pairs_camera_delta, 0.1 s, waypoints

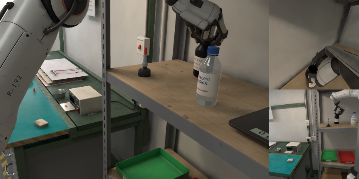R 253 -178 890, 27 61 75, 87 17 -46, 32, tips 22 39 176, 34 92 178, 8 93 178, -14 61 79, -31 60 72. Camera 625, 3 -93 -36

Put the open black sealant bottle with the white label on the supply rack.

position x=-2 y=+2 z=+1 rotation rx=-0.2 ry=+0.2 rz=-0.1 grip=-15 thumb thumb_x=+2 thumb_y=+25 thumb_z=-7 index index_x=-2 index_y=-13 index_z=-3 middle middle_x=+0 middle_y=-11 middle_z=-4 ring ring_x=+0 ring_y=+0 ring_z=+0 little little_x=+1 little_y=-1 little_z=+0
